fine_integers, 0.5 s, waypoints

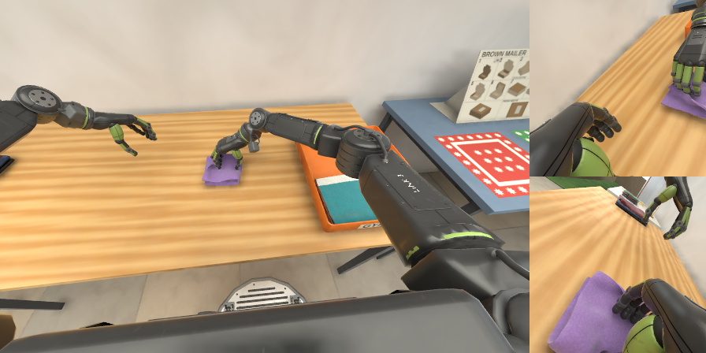R 546 96 29, -7 15 -99, 10 98 15, 50, tips 15 11 124, 21 76 125, 4 76 125, -12 76 121, -27 78 109. L 572 355 133, -8 -23 -97, -85 52 -5, 62, tips 15 -9 125, 21 -85 126, 4 -85 125, -13 -86 122, -27 -84 110. Base. Head -5 52. Camera 98 -4 526, 61 -6 -79, -9 -100 0
54635,9576,2913,-1492,-30546,-2316,4995,1476,1103,12406,2101,7593,12546,396,7603,12518,-1241,7622,12113,-2737,7847,10939,57218,35488,13311,14426,-25764,2373,6180,1511,-851,12459,2104,-8546,12556,394,-8515,12523,-1280,-8595,12159,-2655,-8440,11047,0,0,0,-887,9061

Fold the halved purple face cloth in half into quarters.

54665,9982,2567,-1500,-30542,-2013,6604,1461,39,12305,2103,8273,12544,393,8371,12516,-1243,8376,12111,-2742,8551,10943,57231,35496,13293,14425,-25763,2371,6183,1524,-829,12459,2108,-8560,12555,391,-8471,12520,-1283,-8576,12158,-2743,-8815,10878,-1,0,1,-889,9060
